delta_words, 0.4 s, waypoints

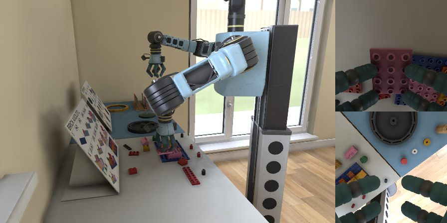R -65 194 1395, 0 100 0, 44 -1 90, 22, tips 19 -19 109, 19 19 109, -19 20 109, -19 -20 109. L -14 449 980, 0 100 -1, -30 1 95, 28, tips 19 22 109, 19 -23 109, -19 -23 109, -19 22 109. Base. Camera 511, 0 27 96, 100 1 0

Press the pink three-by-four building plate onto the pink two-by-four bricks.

R right 0 close 1t500501499m500500500r500500500 L right 39 up 5 away 68 cw 1 close 15t500493497i500511493m500512493r500489493 B501501500
